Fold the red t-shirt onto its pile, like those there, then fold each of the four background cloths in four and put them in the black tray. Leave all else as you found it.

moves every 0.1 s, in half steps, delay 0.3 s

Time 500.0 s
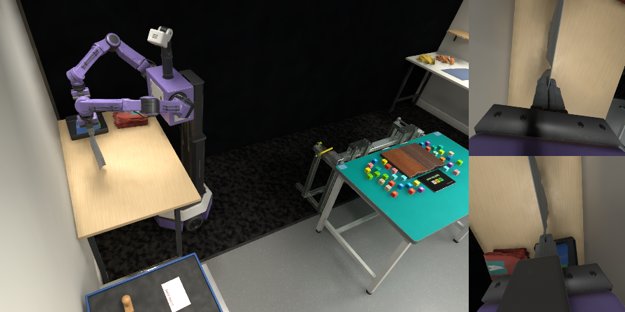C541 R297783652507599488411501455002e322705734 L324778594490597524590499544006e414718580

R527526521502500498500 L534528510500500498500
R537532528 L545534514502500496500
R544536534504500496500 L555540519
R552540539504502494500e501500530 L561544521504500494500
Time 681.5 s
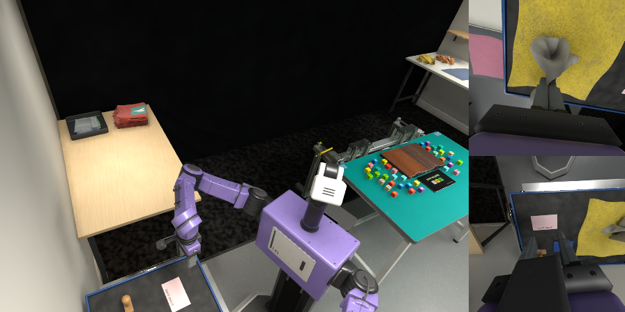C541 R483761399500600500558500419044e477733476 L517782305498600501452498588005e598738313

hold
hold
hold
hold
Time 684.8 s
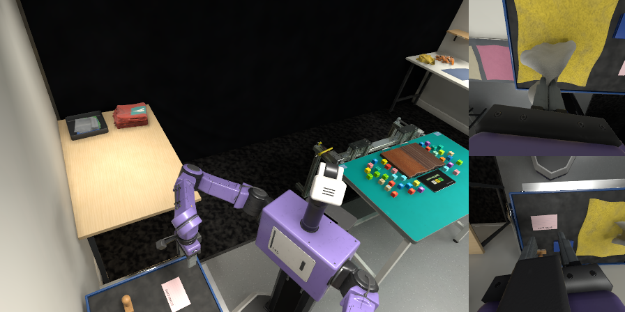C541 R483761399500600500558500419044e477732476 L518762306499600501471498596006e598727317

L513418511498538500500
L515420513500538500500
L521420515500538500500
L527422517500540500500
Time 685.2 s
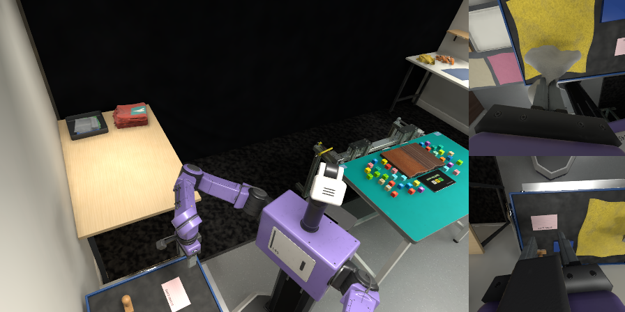C541 R483761399500600500558500419044e477732476 L520747307499600502493498600006e598718322

L531424522500540500500
L533428526500542500500
L535432530500542498500
L539438530500542498500
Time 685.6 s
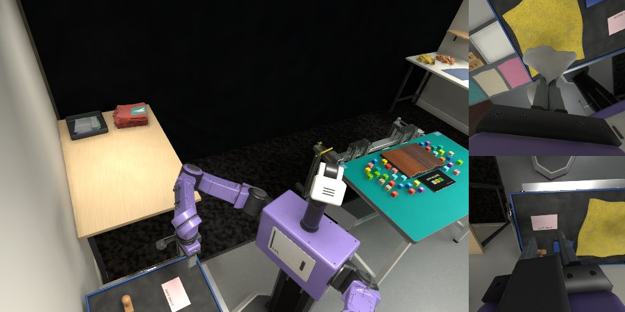C541 R483761399500600500558500419044e477732476 L524733309499600502517499599006e600710326

L540442532500542500500
L542446532500542500500
L546450532500540500500
L548456534500540498500
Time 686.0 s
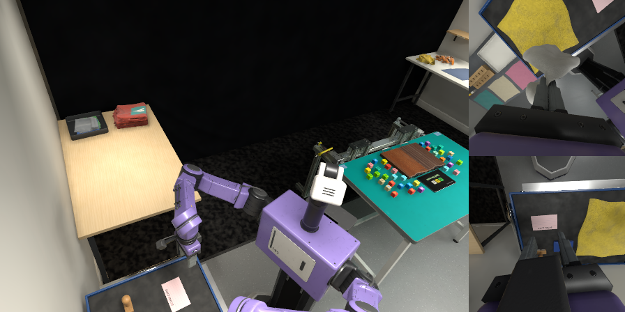C541 R483761399500600500558500419044e477733476 L530722314499600502542499591006e605703329

L552458539500540498500
L556462541500540498500
L556468541502538500500
L552476537502534500500
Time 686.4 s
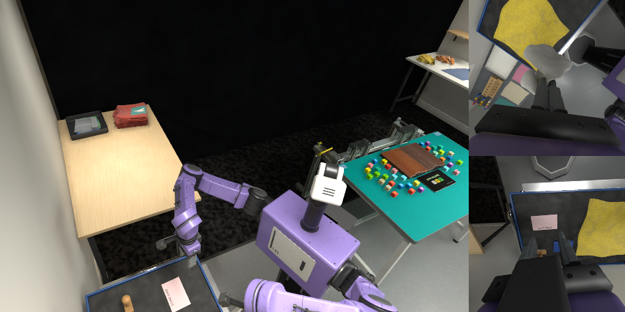C541 R483761399500600500558500419044e477733476 L538713320500600501563499578006e612698331

L543482530502526500500
L531488522502520498500
L517494515500512498500
hold
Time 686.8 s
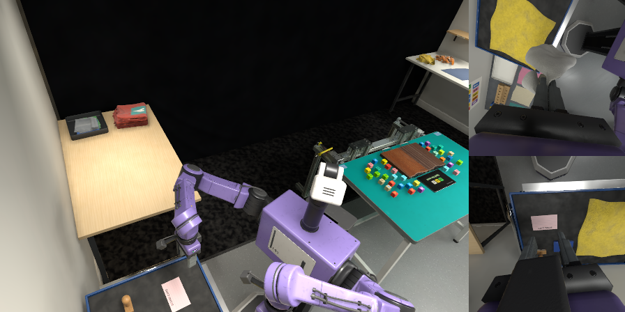C541 R483761399500600500558500419044e477733476 L547709326500600501578499563006e621695332

L502500502
hold
hold
hold
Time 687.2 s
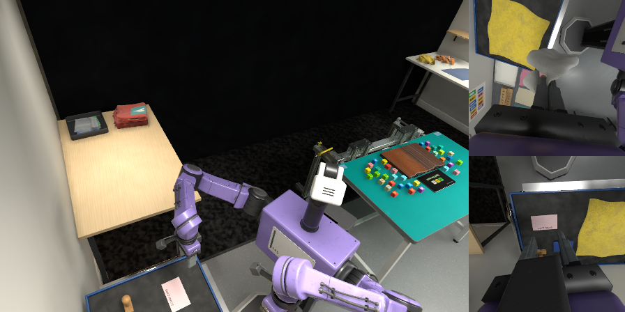C541 R483761399500600500558500419044e477733476 L549708328501600501581499559005e623694332

hold
hold
hold
hold
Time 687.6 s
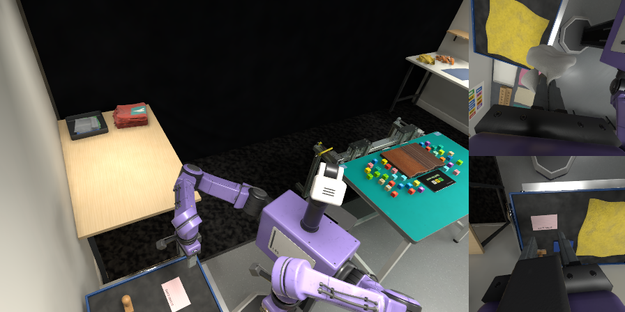C541 R483761399500600500558500419044e477732476 L549708328501600501581498559006e623694333

hold
B500500501
B498500505
B496500512
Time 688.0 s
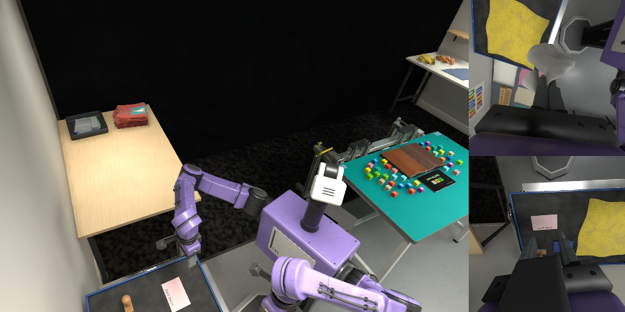C541 R483761399500600500558500419044e477732476 L549708328501600501581498559006e623694332

B493500521
L506498500 B491500529
R504498498 B489500537
B486499544
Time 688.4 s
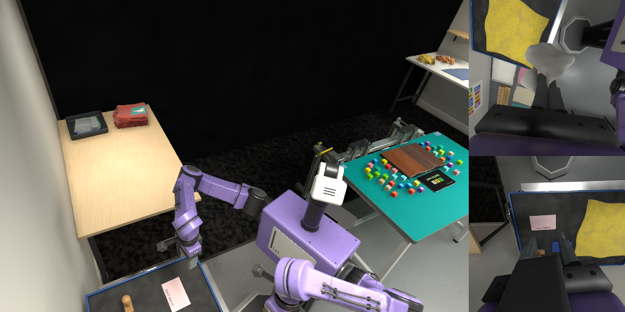C541 R485761397500600500561500421044e477733473 L553708328501600501579498561006e628694334

B484499551
B482499556
B480499561
B478499567
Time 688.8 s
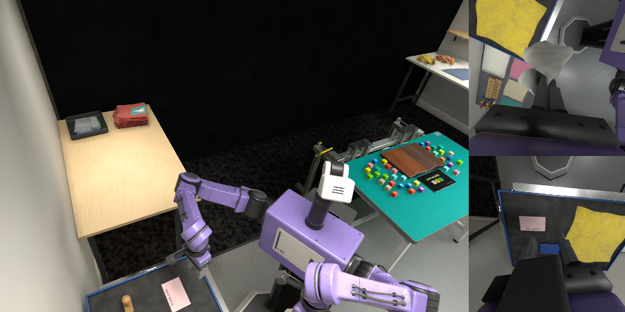C541 R495761386500600500571500429044e476732461 L572708326501600502570498571006e644694343

R504498500 L504500502 B477498572
B476498576
B475498577
B474498579
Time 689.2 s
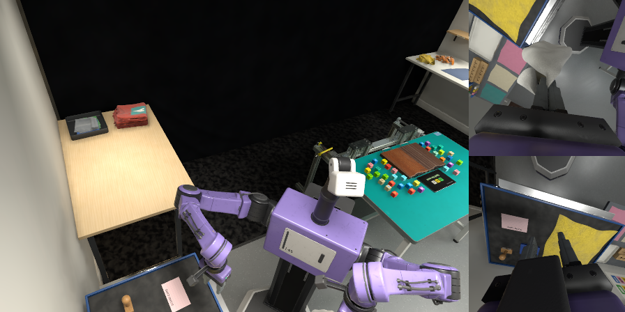C541 R513761373500600500583500445044e479732442 L600708330500600501555499584006e668694360

B473498582
B473498583
L500498502 B473498583
B474498583
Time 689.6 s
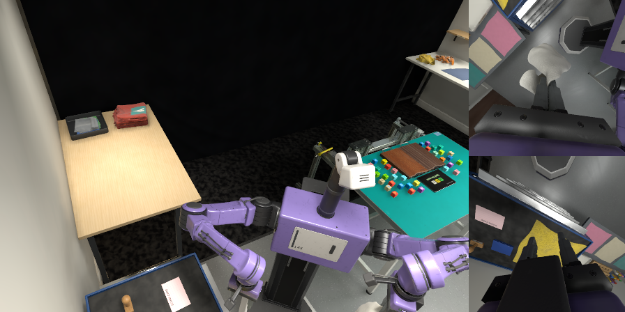C541 R537761361500600500594500466044e488732421 L632708341500600502533498594006e691694387

B474498581
B475498579
B476498576
B477498572
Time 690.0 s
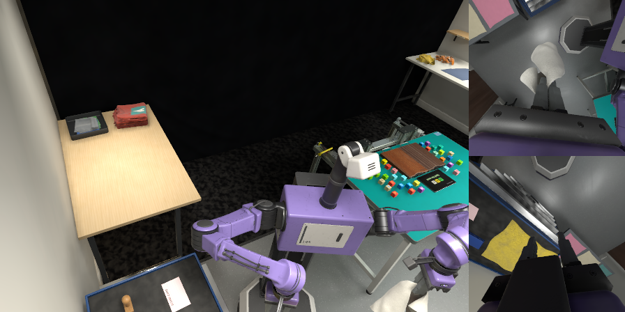C541 R564761357500600500600500491044e502732402 L662708360499600501509499600006e706694420

B478498567
B480498562
B481498557
L496500498 B483499550
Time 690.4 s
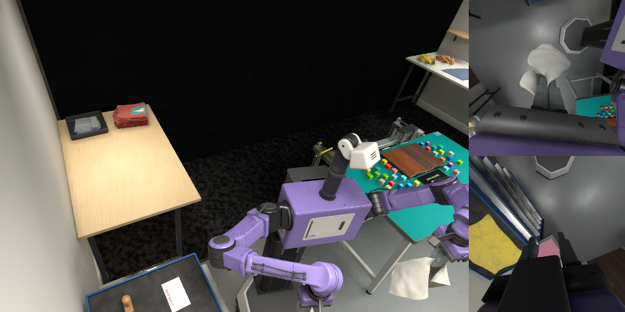C541 R589761358500600500599500513044e518732389 L683708383499600501486499599006e713694451

R496502500 B486499543
B489499537
B490499531
B493499523
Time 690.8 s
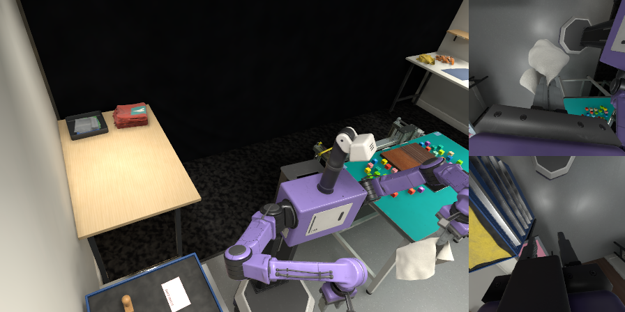C541 R605760363500600500596500528044e530732382 L694708402499600501471499596006e714694473

B496499515
R498500498 L498500498 B498499507
L498500496 B497499503
B494499501
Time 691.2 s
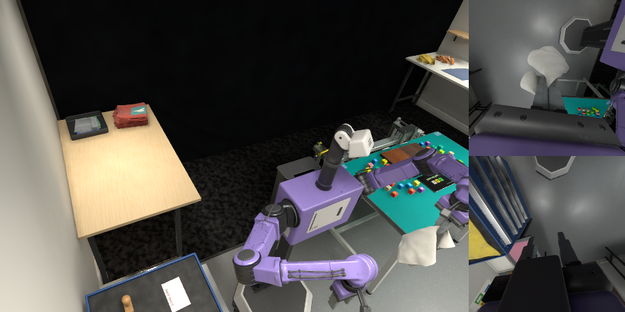C541 R612761366500600500594500535044e536733379 L698708411499600501464499593006e713694484

B490499500
B485499498
B479499497
B474499496
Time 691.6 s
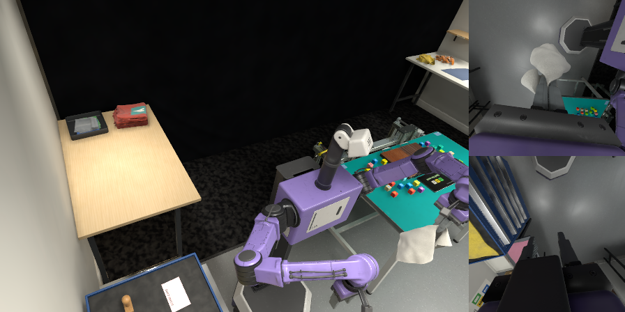C541 R612761367500600500593500536044e536733381 L697708413499600501464498593006e712694487

B470500494
B466500493
B461500494
B456500495
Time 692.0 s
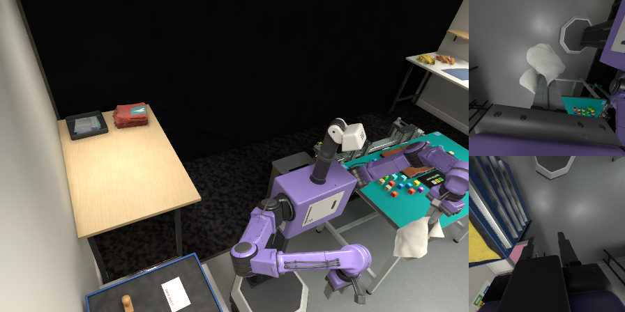C541 R607761377500600500593500536044e531733390 L693708423499600501463498593006e707694496

B452500494
B449501494
B446501494
B442501496
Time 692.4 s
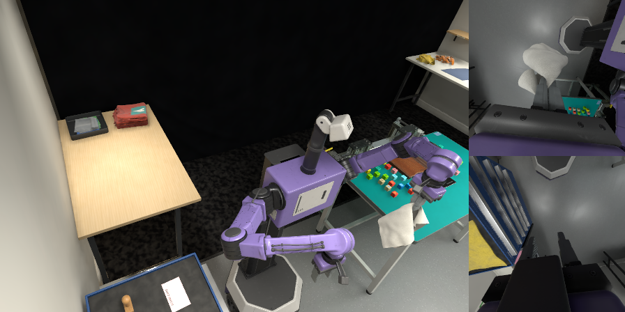C541 R598761393500600500593500536044e522733406 L683708439499600501463498593006e697694512

B439501497
B436501497
B434501497
B431501498
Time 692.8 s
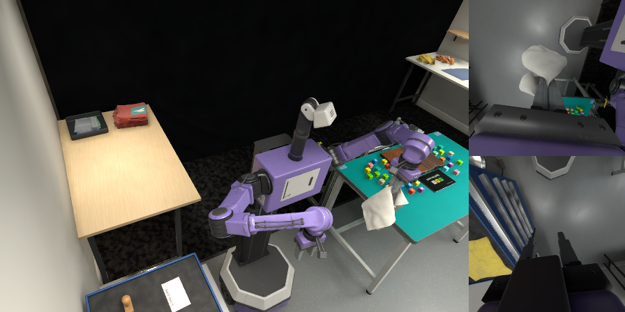C541 R585761414500600500593500536044e509733428 L670708460499600502464498593006e685694533

B429501499
B428501500
B427501501
R491496514 B426501501
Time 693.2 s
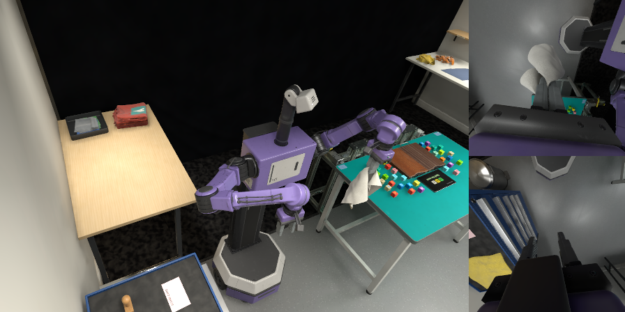C541 R570761440500600500594500535044e494733455 L656708485499600501465499594006e671694558

B424501501
B424500501
B425500502
B425500500
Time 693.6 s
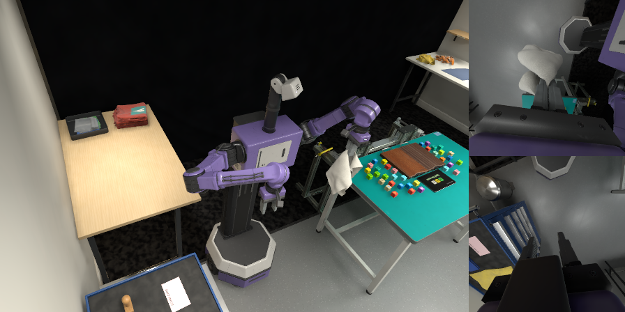C541 R554760468500600500594500535044e477732484 L640708513499600501465498594006e656694588

B425501499
B427500499
B428500501
B430500500
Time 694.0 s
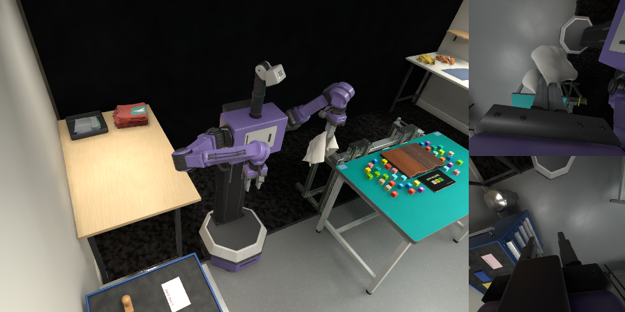C541 R539761497500600500594500535044e461733512 L625708541498600502465498594006e640694617

B432500499
B433500500
B436500500
B440500500
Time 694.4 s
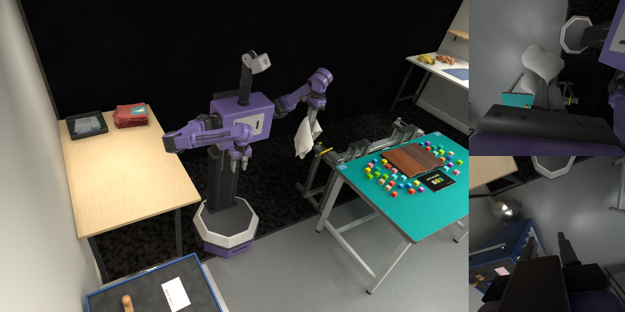C541 R523760525500600500594500535044e447733539 L609707570499600501465499594006e626694643

B443500500
B446500499
B449500499
B453500499
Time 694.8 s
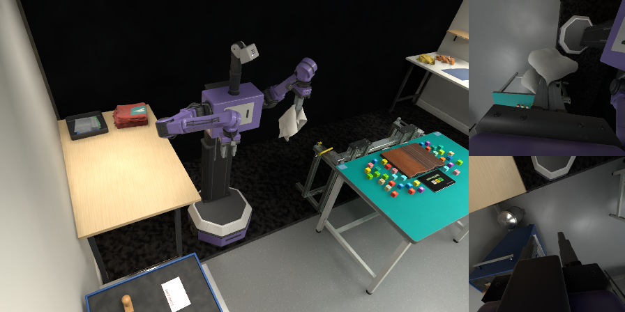C541 R511760547500600500594500535044e435732562 L597707592499600501465498594006e612694665

B457500500
B462500500
B466500500
B470500500
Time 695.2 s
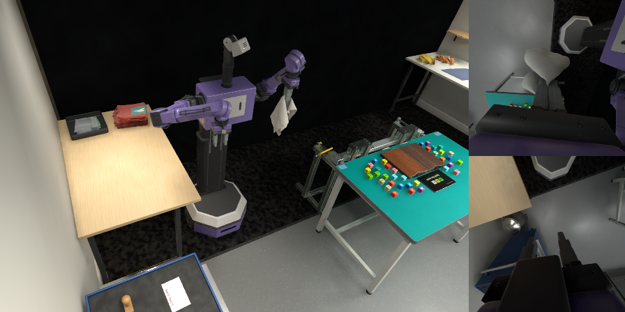C541 R500760567500600500594500534044e425732581 L586707611499600501465499594006e603694683

B475500500
B480500500
B485500500
B489500500
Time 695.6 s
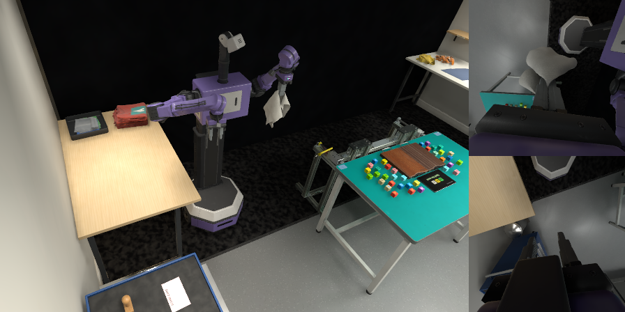C541 R494760578500600500594500534044e419733592 L580707623499600501465499594006e596694695

hold
hold
hold
hold
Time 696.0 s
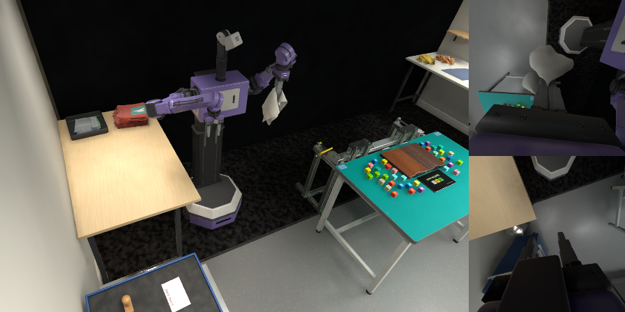C541 R492760582500600500594500534044e416733597 L578707627499600501465499594006e594694699

hold
hold
R500502502 L498502502
R500502500
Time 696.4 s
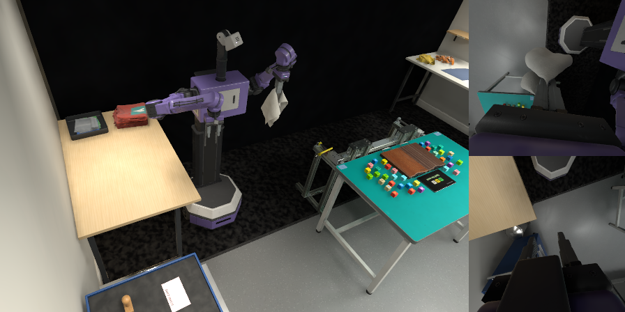C541 R492760582500600500594500534044e416733597 L578707626499600501465498594006e594694699

hold
hold
hold
hold
